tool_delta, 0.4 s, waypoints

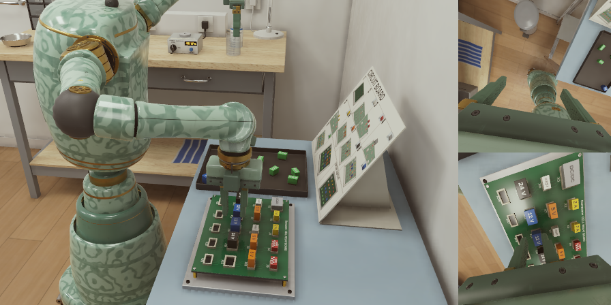R 13 572 788, 0 100 0, 99 0 -17, 28. L 27 337 1475, 0 100 0, -4 0 -100, 110. Base. Camera 654, 0 48 88, 100 0 0

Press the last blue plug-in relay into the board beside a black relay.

R634434496501499543504 L500500500 B500500500
